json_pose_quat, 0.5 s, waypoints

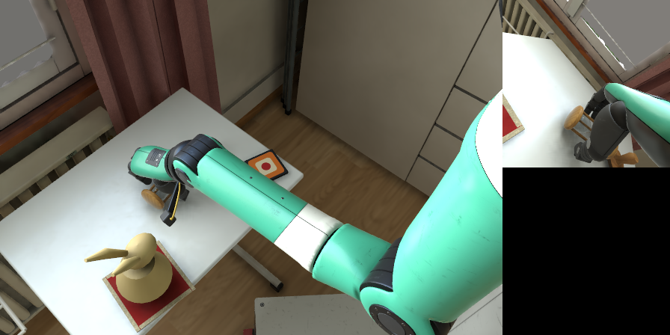R 438 -351 693, -6 -21 -98, 83 -56 7, 64, tips 21 14 153, 30 99 155, 5 99 155. Camera 277 177 1525, -3 -56 -83, -100 5 0
{"arm": {"position": [0.438, -0.351, 0.693], "rotation": [0.080, 0.879, 0.464, -0.077], "gripper": 0.064, "thumb": [0.021, 0.014, 0.153], "index": [0.030, 0.099, 0.155], "middle": [0.005, 0.099, 0.155]}}

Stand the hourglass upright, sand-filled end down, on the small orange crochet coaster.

{"arm": {"position": [0.438, -0.352, 0.687], "rotation": [0.081, 0.879, 0.464, -0.077], "gripper": 0.047, "thumb": [0.021, 0.022, 0.153], "index": [0.030, 0.089, 0.155], "middle": [0.005, 0.087, 0.155]}}
